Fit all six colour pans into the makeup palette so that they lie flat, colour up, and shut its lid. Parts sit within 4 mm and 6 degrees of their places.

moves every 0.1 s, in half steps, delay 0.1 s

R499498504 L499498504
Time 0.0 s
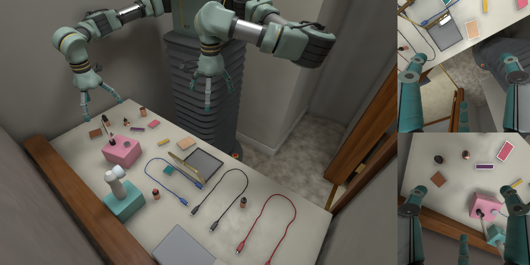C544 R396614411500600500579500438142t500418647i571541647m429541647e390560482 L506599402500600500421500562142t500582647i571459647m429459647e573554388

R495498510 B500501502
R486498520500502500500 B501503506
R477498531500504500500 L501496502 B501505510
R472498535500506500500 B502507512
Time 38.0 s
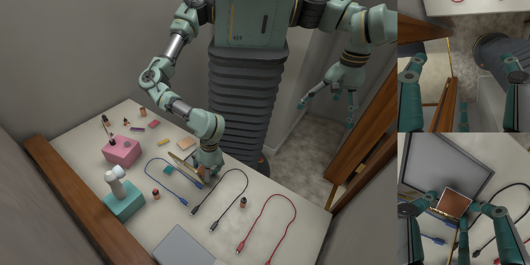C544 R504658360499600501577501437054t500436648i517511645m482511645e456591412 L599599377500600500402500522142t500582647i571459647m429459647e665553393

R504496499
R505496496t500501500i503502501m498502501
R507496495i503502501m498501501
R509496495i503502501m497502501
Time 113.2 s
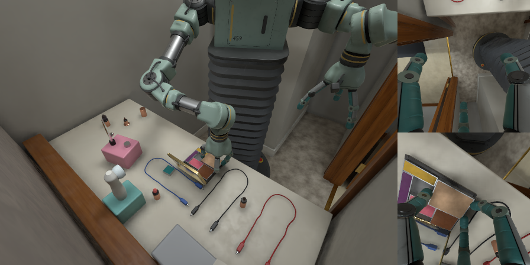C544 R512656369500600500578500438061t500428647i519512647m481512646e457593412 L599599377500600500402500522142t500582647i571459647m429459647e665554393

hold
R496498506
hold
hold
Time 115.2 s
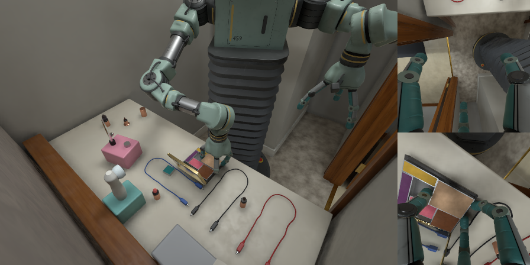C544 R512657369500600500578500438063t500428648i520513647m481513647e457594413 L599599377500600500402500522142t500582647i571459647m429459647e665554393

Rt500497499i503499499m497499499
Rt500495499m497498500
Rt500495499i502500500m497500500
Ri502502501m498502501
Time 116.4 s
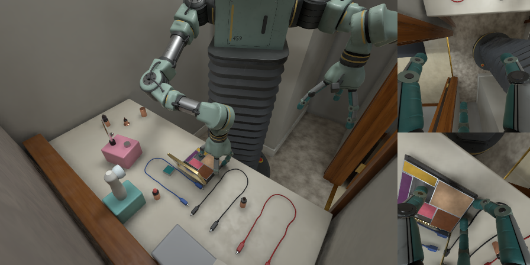C544 R512657369500600500578500438075t500419646i524514647m476515646e457594413 L599599377500600500402500522142t500582647i571459647m429459647e665554393

R499476504500498500500
R499470504500494500500
R496468508500482500500
R491472512500468500500
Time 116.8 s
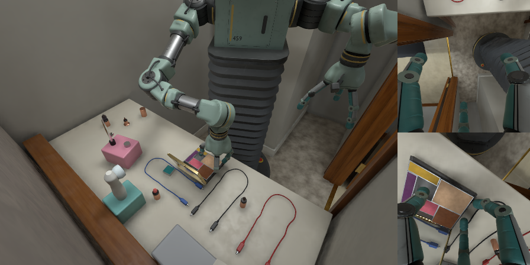C544 R512654369500600500579500439073t500422646i524514647m476515646e456592412 L599599377500600500402500522142t500582647i571459647m429459647e665554393

R483476517500458500500
R474478524500452500500
R466482531500450500500
R463486534500448500500
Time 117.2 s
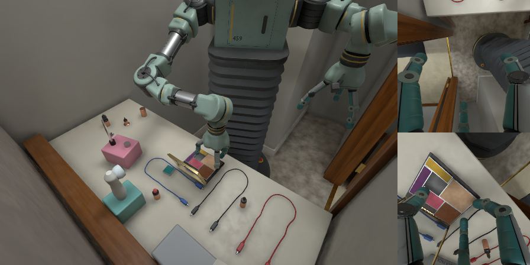C544 R509651372500600500591500458073t500423646i524514647m476515646e453588412 L599599377500600500402500522142t500582647i571459647m429459647e665554393

R459488535500448500500
R459490535500448500500
R461490533500448500500
R458492532500448500500
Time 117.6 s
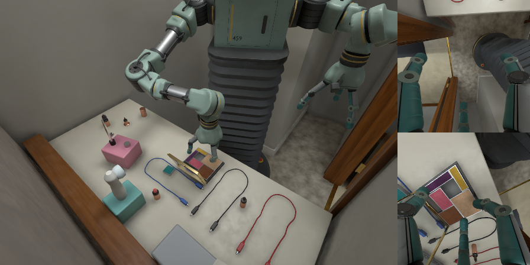C544 R503649377500600500599500485073t500422646i524514647m476515646e445585415 L598599377500600500402500522142t500582647i571459647m429459647e665554393

R457492530500448500500
R456494532502448499500
R454492531500448500500
R452492532502448499500
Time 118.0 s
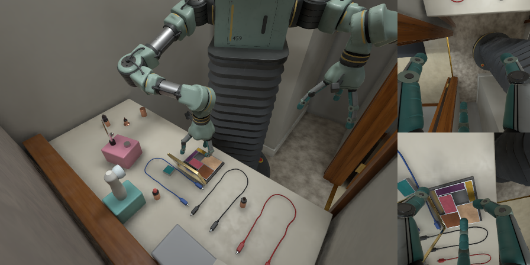C544 R497648382500600500599500514073t500422646i524514647m476515646e439581419 L598599377500600500402500522142t500582647i571459647m429459647e665554393

R450494532500448500500
R449494531500448500500
R449494529500448500500
R452494525500448500500
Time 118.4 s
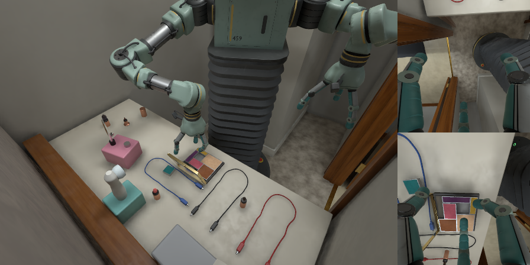C544 R489648386500600500591500542073t500422646i524514647m476515646e432577423 L598599377500600500402500522142t500582647i571459647m429459647e665554393

R454496525500448500500
R456496520500448500500
R457496515500448500500
R458498513500448500500
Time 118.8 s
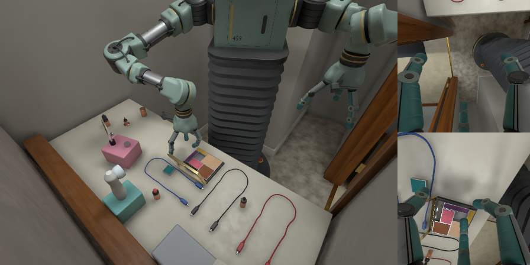C544 R482647390500600500575500566073t500422646i524514647m476515646e426573428 L598599377500600500402500522142t500582647i571459647m429459647e665554393

R456498509500448500500
R455500505500448500500e480472515
R451500500500448500500
R450502496500448500500
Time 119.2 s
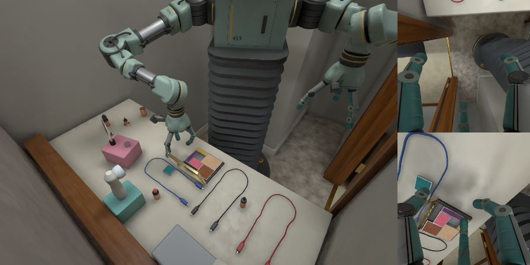C544 R475647391500600500553500585073t500422646i524514647m476515646e422569432 L598599377500600500402500522142t500582647i571459647m429459647e665554393

R451502494500448500500
R452502491500448500500
R456502490500448500500
R457502485500450500500
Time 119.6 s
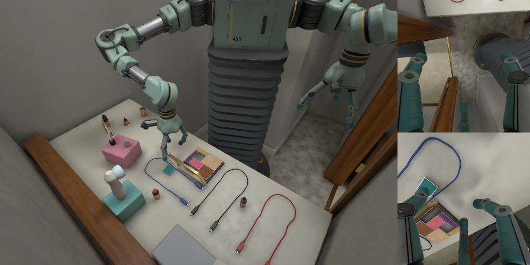C544 R467648389500600500527500596073t500422646i524514647m476515646e419566435 L598599377500600500402500522142t500582647i571459647m429459647e665554393

R461502484500448500500
R464502481501448497500
R467504480502448495500
R468504475504450492500
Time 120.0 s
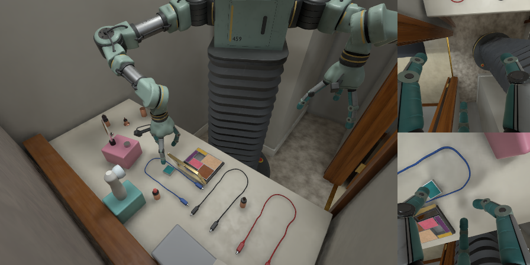C544 R461649387501600501499499600073t500422646i524514647m476515646e418563436 L598599377500600500402500522142t500582647i571459647m429459647e665554393

R469506473506450492500
R469508473506450492500
R469508473506448492500
R470508475505448490500
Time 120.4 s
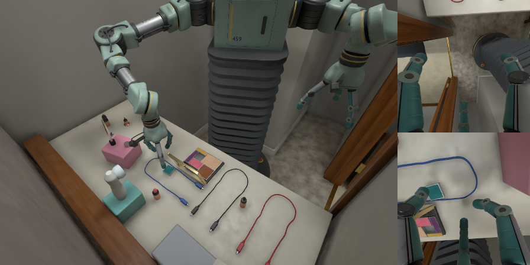C544 R456650382505600505472497596073t500422646i524514647m476515646e419562434 L598599377500600500402500522142t500582647i571459647m429459647e665554393

R474506475505448490500
R478508478505450490500
R484508478506450492500
R488510479506450492500
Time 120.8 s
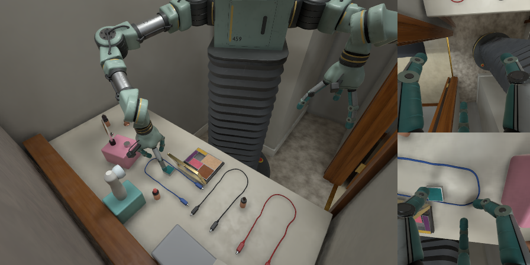C544 R452652378508599510446496584073t500422646i524514647m476515646e421562431 L598599377500600500402500522142t500582647i571459647m429459647e665554393

R496510478506448492500
R501512478506448492500
R507512478506452492500
R509510482504460492500
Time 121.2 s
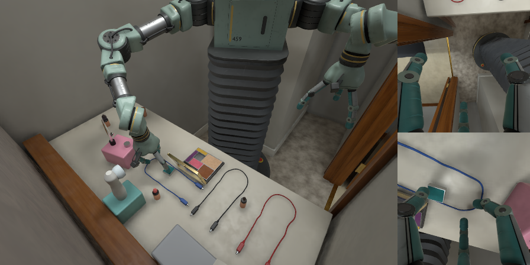C544 R451654375509598515425497566073t500422646i524514647m476515646e425563426 L598599377500600500402500522142t500582647i571459647m429459647e665554393

R508506487502472495500
hold
hold
hold
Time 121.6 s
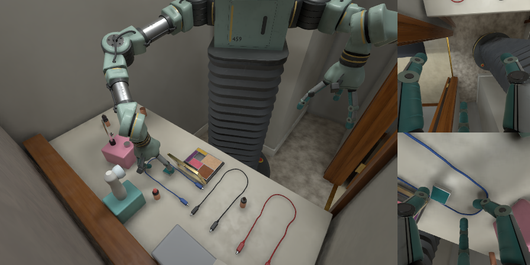C544 R452655372509598519415498553073t500422646i524514647m476515646e429564422 L598599377500600500402500522142t500582647i571459647m429459647e665554393

hold
Ri492495499m508495500
Ri492495501m507495502
Ri492495500m507495501
